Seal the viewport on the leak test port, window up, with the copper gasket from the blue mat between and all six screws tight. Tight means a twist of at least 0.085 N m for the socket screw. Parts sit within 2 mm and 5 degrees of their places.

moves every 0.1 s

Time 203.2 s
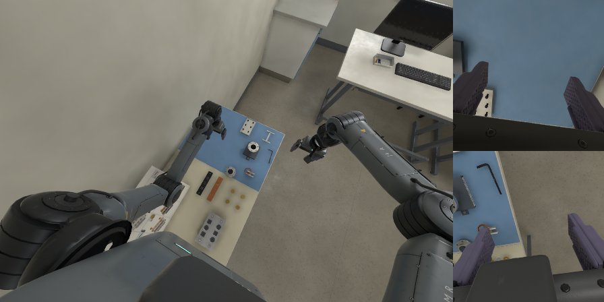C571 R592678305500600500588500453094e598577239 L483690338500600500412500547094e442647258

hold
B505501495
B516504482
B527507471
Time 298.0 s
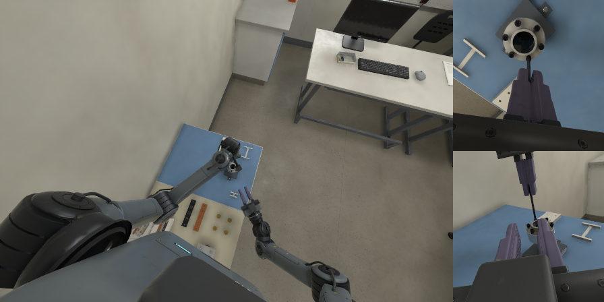C571 R519707270459500591591500541024e576641191 L503709309501600500401501484004e438650248

L499500501501554501500
L499500501500554501500
L499500502500553500500
L499500501500553500500
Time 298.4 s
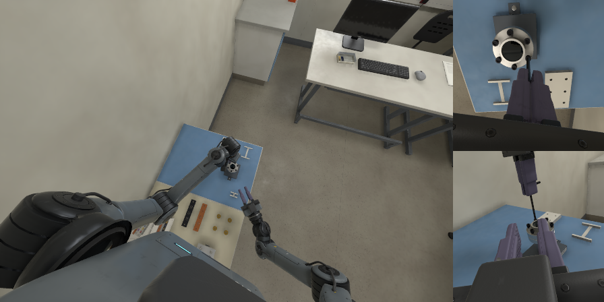C571 R519707270459500591591500541024e576641191 L503709310500600500421500562004e438650247

L500500501501553500500
L500500501501553500500
L500500502500553500500
L500500502500553500500
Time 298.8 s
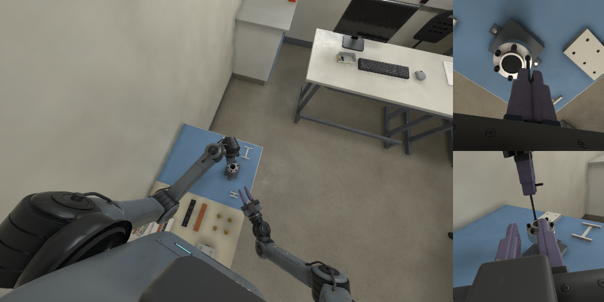C571 R519707270459500591591500541024e576641191 L503709310500600500492500600004e439650248

L500500501501554500500e506498510
L500500501501553500500
L500500501500553501500
L501500501500553501500
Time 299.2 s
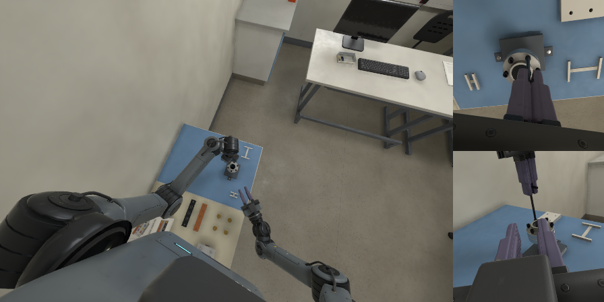C571 R519707270459500591591500541024e576641191 L503709310500600500567500574004e442649252

L501500501501553500500
L500500501501554500500
L500500501500549500500e501498506
L500497501
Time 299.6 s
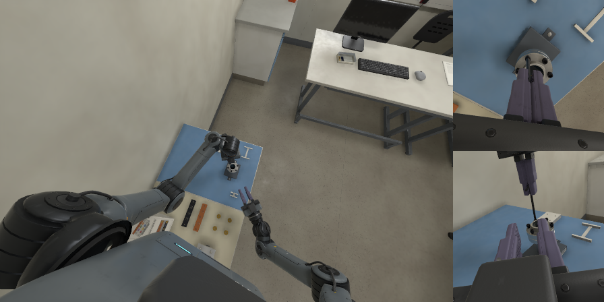C571 R519707270459500591591500541024e576641191 L503709310500600500600500510004e444648257

L500493500501496500500
L500494500500471500500
L500498500500455500500
L499500500500449500500
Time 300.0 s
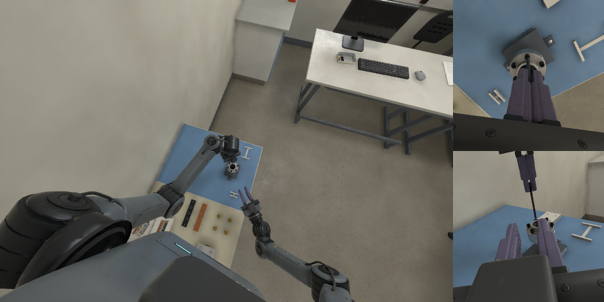C571 R519708270459500591591500541024e576641191 L503708310500600500583500555004e444648253

L498500499500448500500
L500500499500448500500
L500500499501448500500
L500500500501448500500
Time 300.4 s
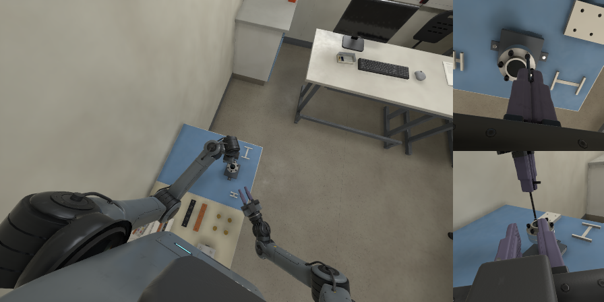C571 R519708270459500591591500541024e576641191 L503708310500600500528500596004e441649249

L499500499500448500500
L500500499500447500500
L501500499500447500500
L500500500500448500500
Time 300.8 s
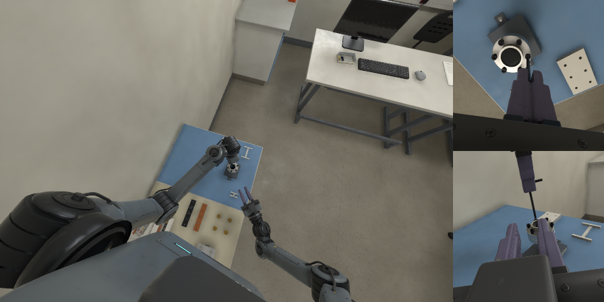C571 R519708270459500591591500541024e576641191 L503708310500600500441500581004e438650247

L500500500500448500500
L500500499500448500500
L501500499501448500500
L501500500501448500500
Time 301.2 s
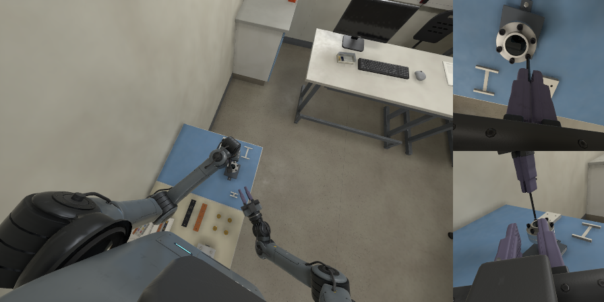C571 R519708270459500591591500541024e576641191 L503708310500600501401500514004e437650247

L501500500500448500500
L501500500500448500500
L501500500500448500500
L501500500500448500500
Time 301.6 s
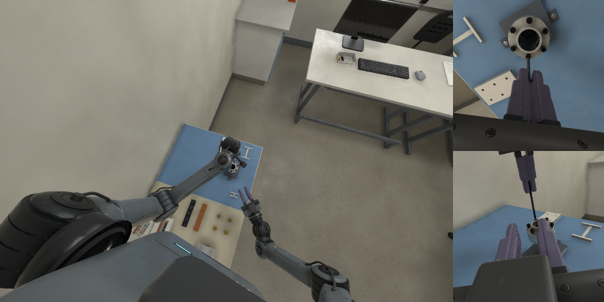C571 R519708270459500591591500541024e576641191 L503708310500600500421500438004e438650249

L501499500500448500500
L501500500500448500500
L500500501500448500500
L500500501500447500500
